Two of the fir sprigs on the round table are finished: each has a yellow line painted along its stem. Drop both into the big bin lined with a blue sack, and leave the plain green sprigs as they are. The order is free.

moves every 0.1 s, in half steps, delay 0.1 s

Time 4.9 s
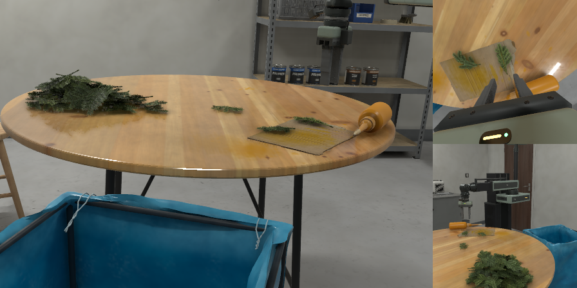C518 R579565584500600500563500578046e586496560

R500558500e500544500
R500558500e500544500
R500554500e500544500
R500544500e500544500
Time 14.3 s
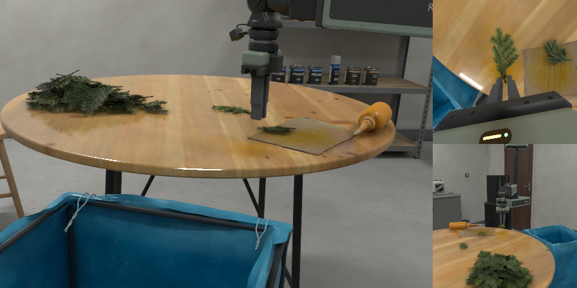C518 R525575522501600500550499587014e543508506

R437500409
R440500407
R441500409
R444500407
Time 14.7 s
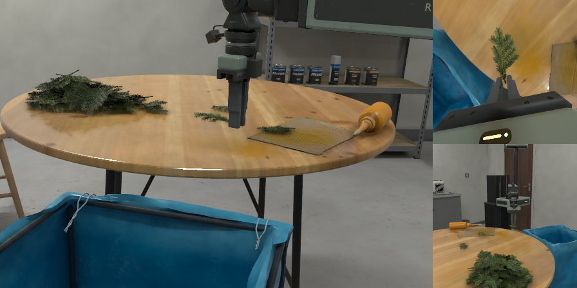C518 R512575502501600500550500587014e533508489

R446500406
R448500404500500502500
R450500404
R452500402
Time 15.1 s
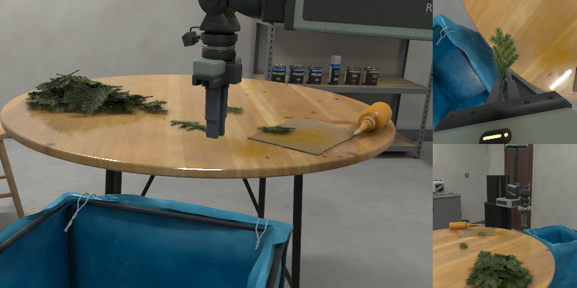C518 R501575481500600501550499587014e524508472

R454500405
R456500405
R458500401
R461500399
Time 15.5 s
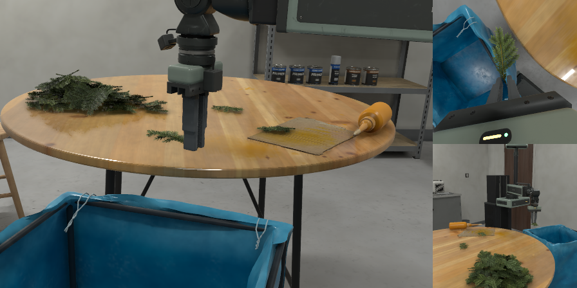C518 R491575460500600501550499587014e516508455

R462500403
R464500404
R466500402
R471500400
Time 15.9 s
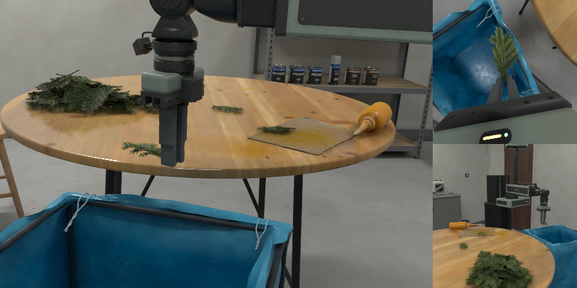C518 R484575438500600501550499587014e509508437

R472500402
R474500407
R477500413
R484500428
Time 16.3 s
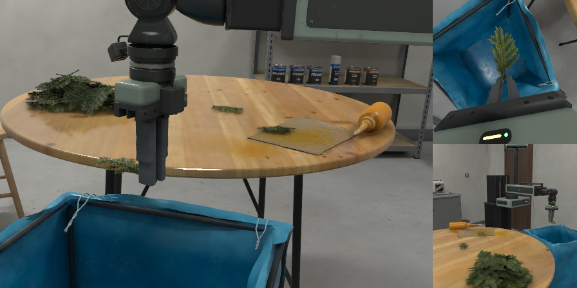C518 R478575418500600501550499587014e504508420

R488500442498500500532
R492500463
R494500479
R497500490
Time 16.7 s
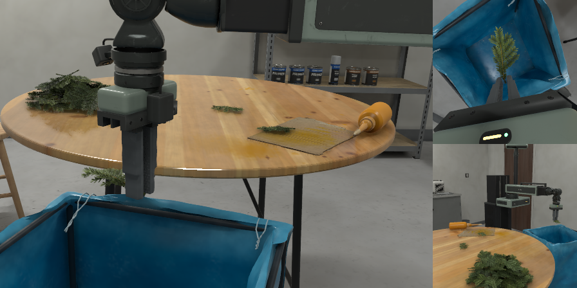C518 R476575407500600500550500587017e501508409

hold
hold
hold
hold
